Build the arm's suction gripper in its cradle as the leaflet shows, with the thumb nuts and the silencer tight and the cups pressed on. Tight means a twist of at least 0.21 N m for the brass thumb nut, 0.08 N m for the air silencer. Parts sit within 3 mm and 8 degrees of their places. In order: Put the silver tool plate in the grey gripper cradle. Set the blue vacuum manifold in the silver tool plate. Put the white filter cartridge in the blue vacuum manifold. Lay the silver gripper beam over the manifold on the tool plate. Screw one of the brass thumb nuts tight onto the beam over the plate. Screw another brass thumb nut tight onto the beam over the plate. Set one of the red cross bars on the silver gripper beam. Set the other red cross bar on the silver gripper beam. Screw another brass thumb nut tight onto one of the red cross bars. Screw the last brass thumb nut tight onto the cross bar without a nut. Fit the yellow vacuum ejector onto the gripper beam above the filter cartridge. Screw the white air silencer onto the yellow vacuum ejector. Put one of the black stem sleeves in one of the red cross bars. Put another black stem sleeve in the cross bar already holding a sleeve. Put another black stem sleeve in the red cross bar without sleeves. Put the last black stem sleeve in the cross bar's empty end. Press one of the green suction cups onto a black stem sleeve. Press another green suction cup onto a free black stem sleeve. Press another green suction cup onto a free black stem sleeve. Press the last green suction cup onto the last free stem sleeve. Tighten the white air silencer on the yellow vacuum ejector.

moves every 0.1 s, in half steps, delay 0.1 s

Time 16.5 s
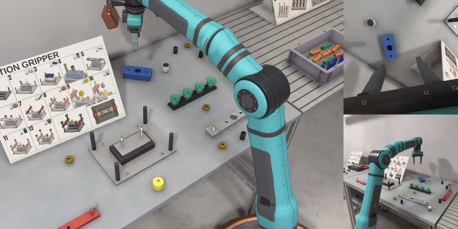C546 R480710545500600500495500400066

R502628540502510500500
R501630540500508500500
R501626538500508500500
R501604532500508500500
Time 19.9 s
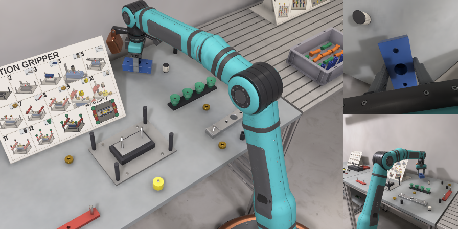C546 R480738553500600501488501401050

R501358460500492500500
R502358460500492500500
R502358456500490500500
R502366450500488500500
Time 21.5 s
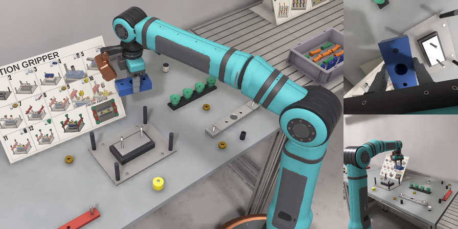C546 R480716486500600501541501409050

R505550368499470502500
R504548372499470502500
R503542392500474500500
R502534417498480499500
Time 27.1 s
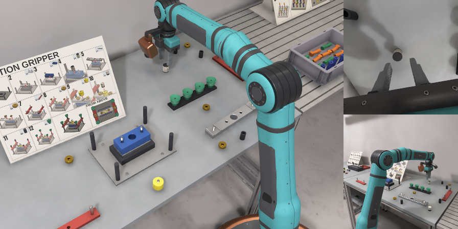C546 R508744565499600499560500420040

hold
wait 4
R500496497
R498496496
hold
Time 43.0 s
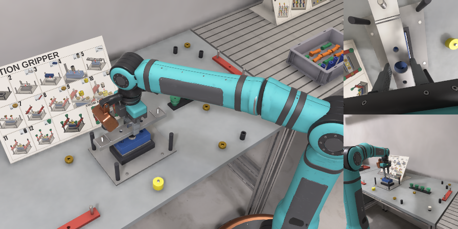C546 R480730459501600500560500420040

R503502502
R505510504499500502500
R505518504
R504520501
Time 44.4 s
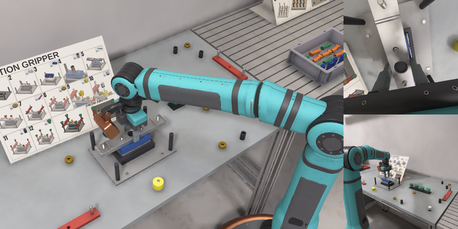C546 R480739459500600500560500420040

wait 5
R503496500
hold
hold
R503474500
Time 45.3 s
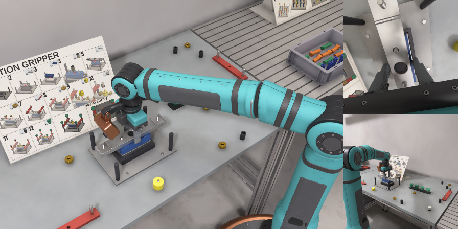C546 R480739459500600500560500420050

R498452499500496500500
R476438492500486500500
R450440487500474500500
R426456480500464500500
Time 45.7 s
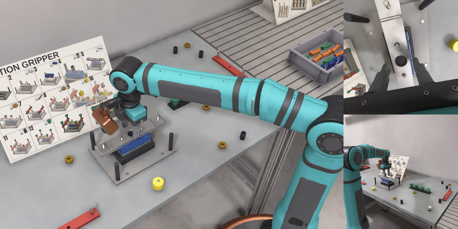C546 R479732459500600500563500423050

R416468478500460500500
R410478475500456500500
R410480477500456500500
R410486475500454500500
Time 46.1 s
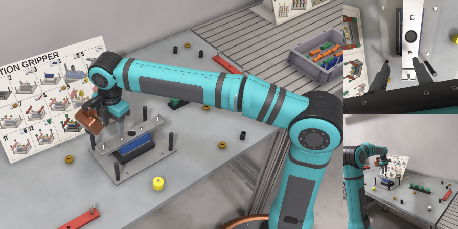C546 R464727455501600500580500439050

R409492476500456503500
R410508476499456503500
R413524476499458503494
R420550479500460500500
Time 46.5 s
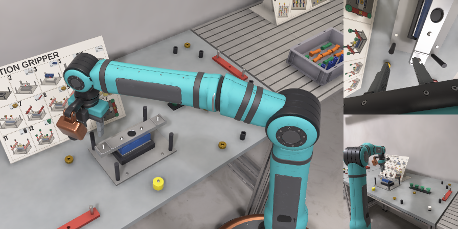C546 R447728451500600500594500465044

R428568480500464500500
R434584483500466500500
R440588482500470502500
R450576486500474502500
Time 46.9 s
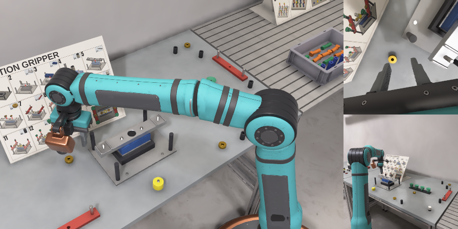C546 R435741448500600500599500484044

R464558490500482502500
R481532494
R492514497498494500500
hold
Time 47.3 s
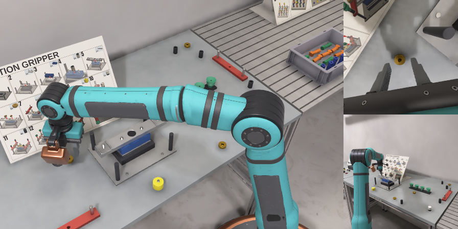C546 R430749447500600500600500492044

hold
R502498500500500500500
hold
R504506500
R502522500502502500500
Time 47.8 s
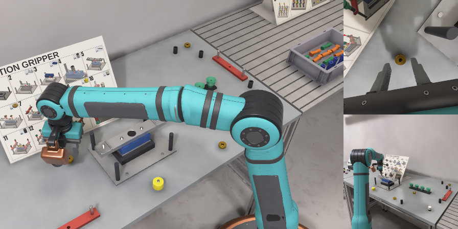C546 R430749447500600500600500493044

R502534500
R500536498
R502528498
R502520500500500502500
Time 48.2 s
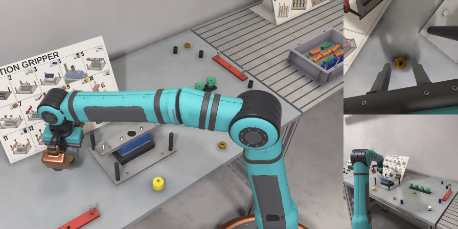C546 R430754447500600500600500492044

hold
R502504500
hold
hold
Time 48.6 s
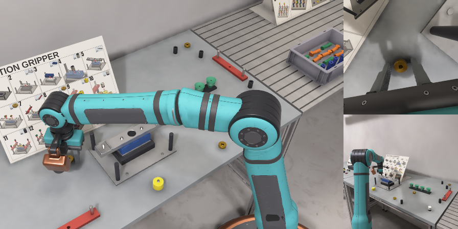C546 R430757447500600500600500492044

R502496500500500500471
hold
hold
hold
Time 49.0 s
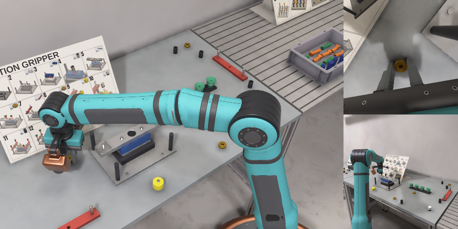C546 R430757447500600500600500492027

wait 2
R504474500
R510452499500498500500
R524428502500488500500
R540416505500478500500
R553412509500470500500
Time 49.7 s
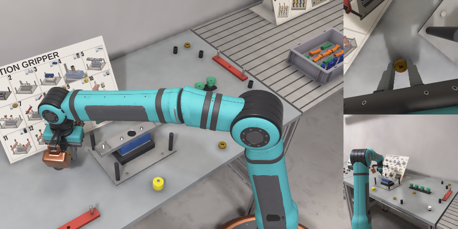C546 R431749447500600500600500496027

R560412509500468500500
R564416509500466500500
R565420511500466500500
R569432510500464500500
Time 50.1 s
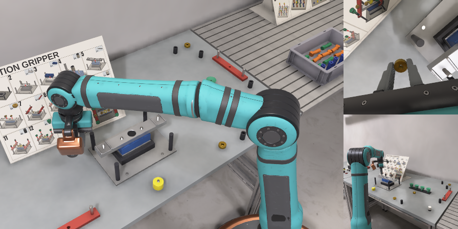C546 R441735448500600500599500514027

R571446510500462500500
R575458511500458500500
R578468512501458498500
R581478512501456498500
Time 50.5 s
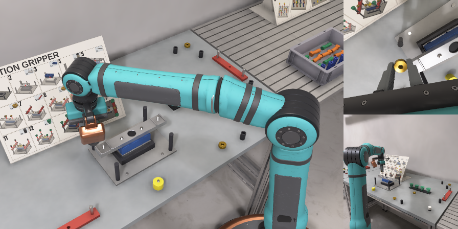C546 R452727450499600500593501536027

R580490512501456498500
R579504513500456500500
R576516512500458500500
R564520509500466500500
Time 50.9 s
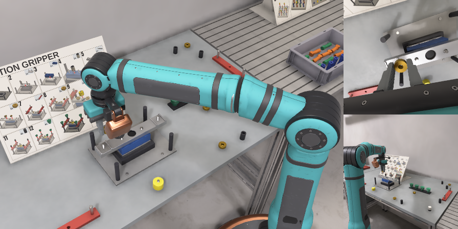C546 R465726452500600500581500559027

R551518506500474500500
R530512505
R516504501
R506500500501498499500
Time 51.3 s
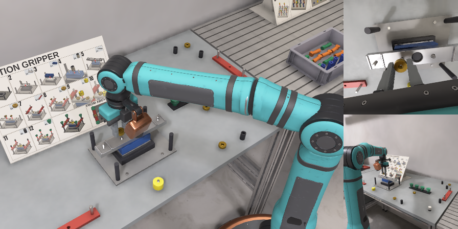C546 R473729453499600500572501570027

hold
hold
hold
R501506499
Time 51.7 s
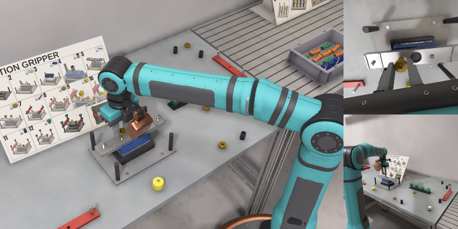C546 R473729453500600500571500570027

R501514499
R501518499
R503516500
R503514500
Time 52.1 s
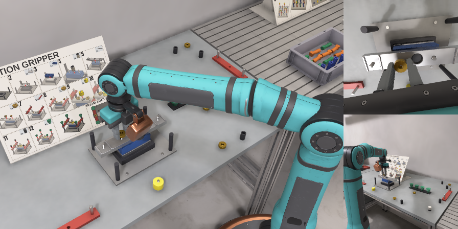C546 R473732453500600500571500570027

R503512500
hold
hold
hold
R503502500500544500500
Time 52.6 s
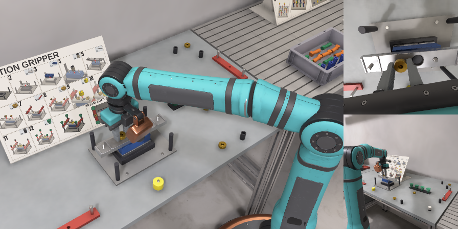C546 R473733453500600500571500570027

R503502500500590500500
R503502500500626500500
R503502499499638502500
R502502501499640502500
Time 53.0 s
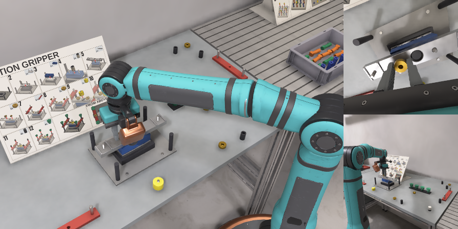C546 R473733453500600500596500529027

R502502500500640500500
R502502500500642500500
R502502500500642500500
R503502501501642502500
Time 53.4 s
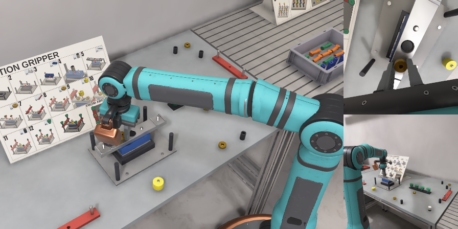C546 R473733453500600500592500460027

R503502500501642502500
R503502500501642501500
R503502499500642500500
R502502501500640500500
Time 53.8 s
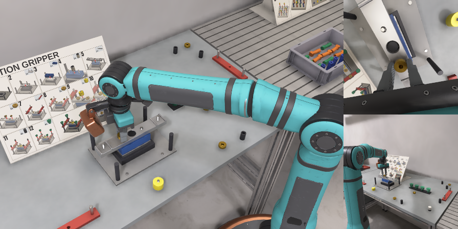C546 R473733453500600500524500403027

R502500500500640500500
R502500500500642500500
R502500499500642500500
R503500501500642500500
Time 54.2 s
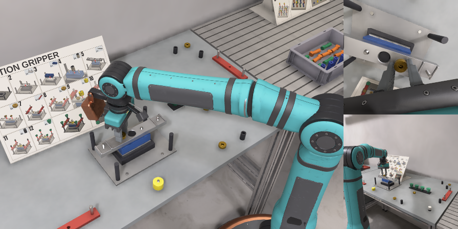C546 R473734453500600500455500410027

R503500500500642500500
R503500500500642500500
R503500499500642500500
R502500499500642500500
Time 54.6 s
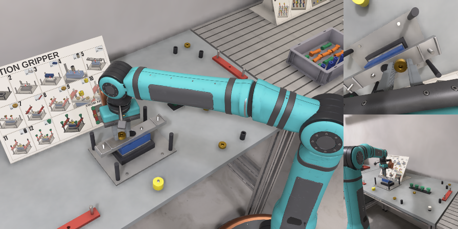C546 R473734453500600500404500471027

R502500500500642500500
R502500500500640500500
R502500499500640500500
R502500499500642500500
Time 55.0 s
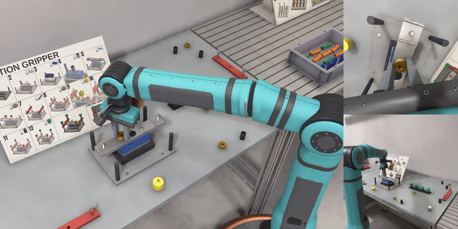C546 R473734453500600500418500558027

R503498500500642500500
R503498500499642502500
R503498499499634502500
R502498499500596500500
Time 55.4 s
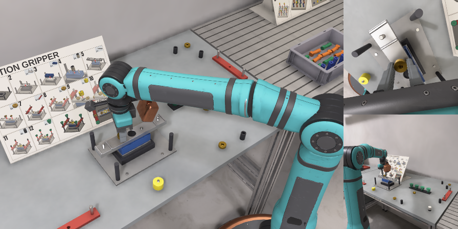C546 R473734453500600500486500599027

hold
R502498500498518500500
hold
hold
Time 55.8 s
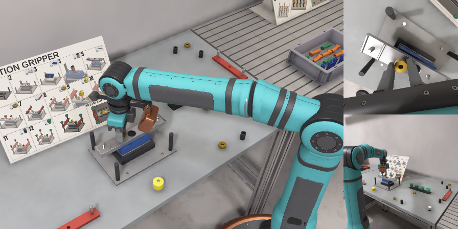C546 R473734453500600500518500598027

hold
R502498500500500500510
R502498500500500500508
hold
hold
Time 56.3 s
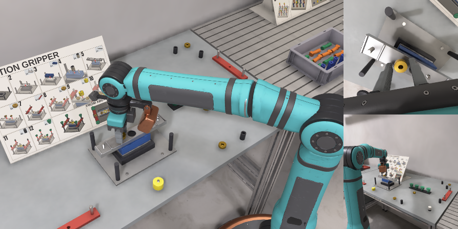C546 R473734453500600500518500598034

R504498499500476500500
R504498499500434500500
R504498499500396500500
R502498500500372500500
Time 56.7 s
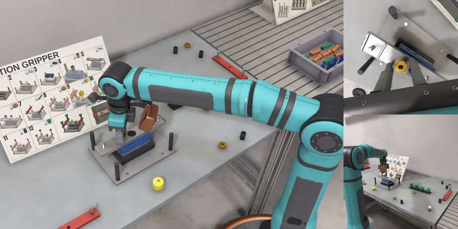C546 R473734453500600500505500600034

R502498498500364500500
R502496499500362500500
R503496499500364500500
R503496500500364500500
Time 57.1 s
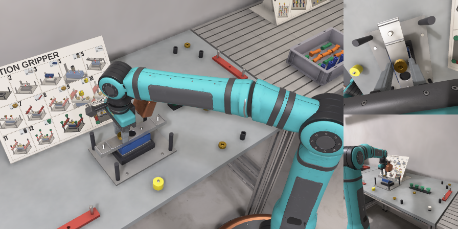C546 R473734453500600500428501570034

R503498500500364500500
R502498499501362502500
R504498499501362502500
R504496500500362502500
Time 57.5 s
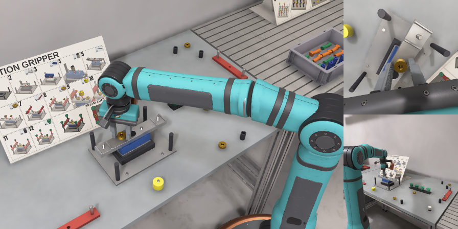C546 R473734453501600500400501498034

R504496500500362500500
R502498501500362500500
R503498499500362500500
R503498500500364500500
